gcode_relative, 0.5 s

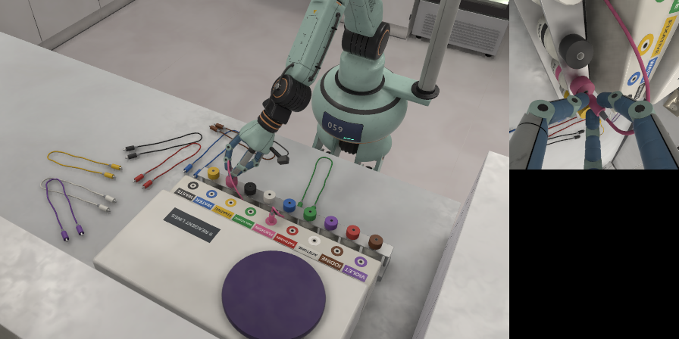R 598 -107 132, 49 -37 -79, 63 -49 61, 12, tips 0 -16 147, 13 5 147, -12 5 147. Base. Camera 1360 392 1027, -62 -35 -70, -50 86 1

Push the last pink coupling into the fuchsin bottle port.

G91 G1 X1.0 Y-0.3 Z-5.6 A0.0 B0.0 C0.0 S0.0
